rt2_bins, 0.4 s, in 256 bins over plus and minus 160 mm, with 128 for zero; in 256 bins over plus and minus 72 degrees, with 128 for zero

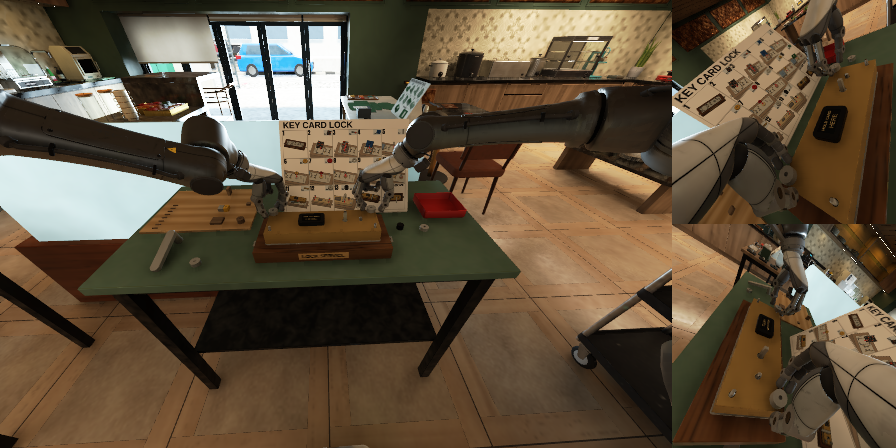R 659 -135 98, -1 -1 -100, 40 92 -2, 34, tips 14 26 134, 26 75 136, 7 76 135, -11 44 70. L 658 140 98, 0 1 -100, -79 61 1, 33, tips 15 -26 134, 26 -76 136, 7 -76 136, -11 -43 71. Base. Camera 142 -5 443, 79 -4 -62, -6 -100 0

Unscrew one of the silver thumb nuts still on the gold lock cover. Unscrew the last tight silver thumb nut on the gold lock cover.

0 128 129 127 128 128 77 172 128 128 128 128 128 128 128 128 128 128 128 128 129 128 128 127 128 77 173 128 128 128 128 128 128 128 128 128 128 128 128 128 128 128
